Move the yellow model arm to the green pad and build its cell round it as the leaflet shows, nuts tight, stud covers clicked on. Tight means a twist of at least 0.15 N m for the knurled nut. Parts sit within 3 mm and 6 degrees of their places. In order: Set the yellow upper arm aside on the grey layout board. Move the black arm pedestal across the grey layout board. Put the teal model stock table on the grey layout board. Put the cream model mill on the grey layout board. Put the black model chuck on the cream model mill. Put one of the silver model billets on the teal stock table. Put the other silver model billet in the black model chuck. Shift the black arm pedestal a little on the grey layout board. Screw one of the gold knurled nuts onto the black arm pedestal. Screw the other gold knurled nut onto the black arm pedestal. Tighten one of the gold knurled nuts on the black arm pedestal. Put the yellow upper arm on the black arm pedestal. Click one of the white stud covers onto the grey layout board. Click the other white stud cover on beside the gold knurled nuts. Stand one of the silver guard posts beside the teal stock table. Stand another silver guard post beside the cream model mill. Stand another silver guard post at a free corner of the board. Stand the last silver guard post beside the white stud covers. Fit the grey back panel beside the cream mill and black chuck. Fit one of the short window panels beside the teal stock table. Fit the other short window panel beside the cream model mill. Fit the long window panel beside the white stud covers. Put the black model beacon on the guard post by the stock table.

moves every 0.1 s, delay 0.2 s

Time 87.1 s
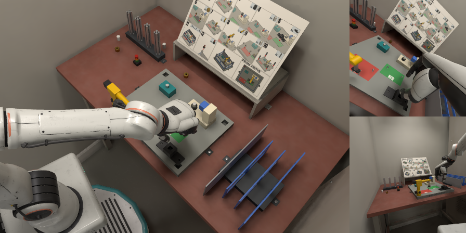C558 R500711357502600502570497572028t521532677i521601678m509561605r486557594l469555584e387615295

hold
hold
hold
hold
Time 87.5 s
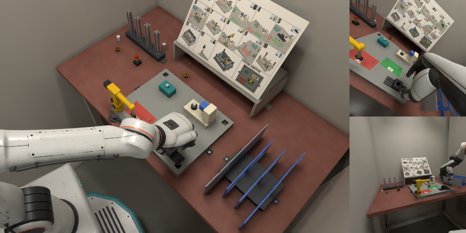C558 R499711354502600502570497572028t521532677i521601678m509561605r486557594l469555584e387615292

R501505500499500501500
R502511500498500501500
R502513500
R501510500
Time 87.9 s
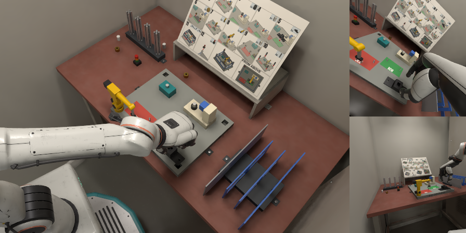C558 R500712354501600501570498572028t521532677i521601678m509561605r486557594l469555584e389614292

R500505500
hold
hold
hold
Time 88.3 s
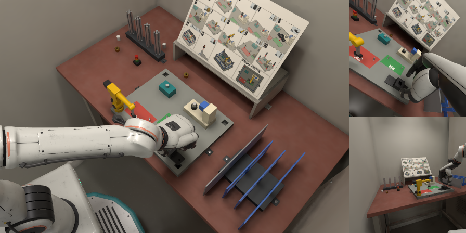C558 R500716354501600500570499572028t521532677i521601678m509561605r486557594l469555584e390614293

hold
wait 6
R496510502500501500500
R493519504501502500500
R494524504
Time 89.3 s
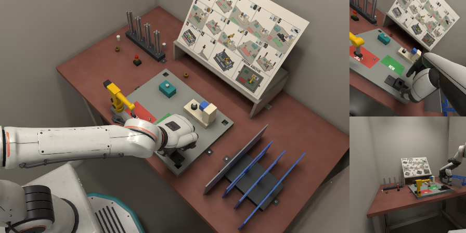C558 R500717355501600500570499571028t521532677i521601678m509561605r486557594l469555584e390614293

R498519501500501499500
R499511500
hold
hold
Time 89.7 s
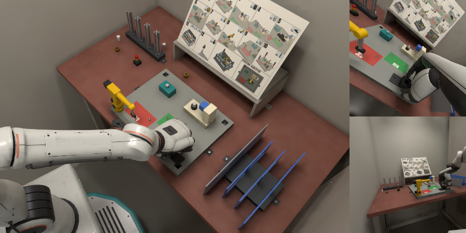C558 R498726356502600500571499570028t521532677i521601678m509561605r486557594l469555584e393614293

R500500499
hold
hold
Rt500503500i500497500
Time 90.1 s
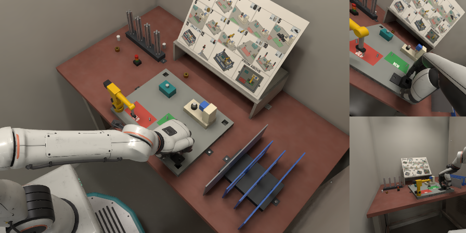C558 R498726356502600500571498570028t521532677i521601678m509561605r486557594l469555584e393614293

Rt500508500i500491500
Rt500512500i500488500
Rt500511500i501487500
Rt500499500i500494500
Rt501509497i502489496m500500498r500500498l501500499
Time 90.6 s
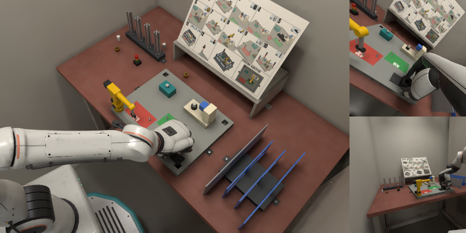C558 R498725356502600500571498570016t521540678i521593679m509561605r486557594l469555584e393614293

Rt502521493i503478492m500499495r500500496l501501496
Rt503531490i505472489r500500496
Rt503529490i504473490m500500495r500500496l501501496
Rt503530490i505471490m500500495r500500496l501501496
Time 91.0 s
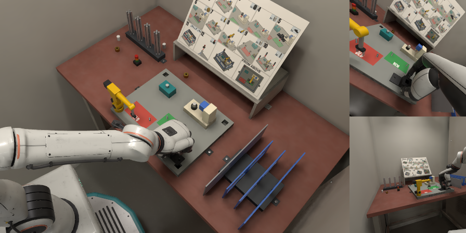C558 R498726356502600500571498570015t521540676i522591678m509561601r486557590l470556581e393614293

Ri504471490r500500496
R500498500m500500496r500501496l500501497
R500496501m500500496r500501496l500501497
R501488503
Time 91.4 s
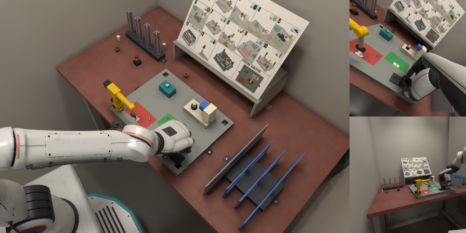C558 R498726356502600500571498570014t521541676i522591678m509561596r486557586l470557577e393614293

R502480509m500500496r499501496l500501497
R505475527
R508475544500501500500m500501497r499502497l500501498
R508481551
